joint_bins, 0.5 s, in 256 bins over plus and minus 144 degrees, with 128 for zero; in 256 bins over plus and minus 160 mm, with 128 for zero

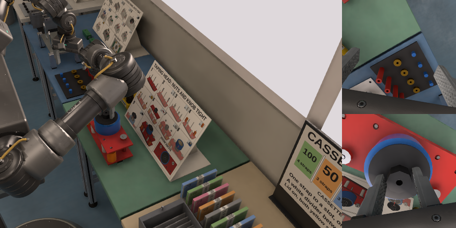R joints 113 -11 -103 96 -71 20 158, 427 72 156, 0 0 -100, -63 77 0, 39. L joints 143 52 -128 133 -74 26 -149, 384 352 232, 0 0 -100, -72 69 0, 110. Torso joints 698. Camera 105 -903 1064, 40 63 -66, 87 -49 6

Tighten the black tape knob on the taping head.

132 127 124 129 134 131 93 105 128 128 128 128 128 128 128 255 127
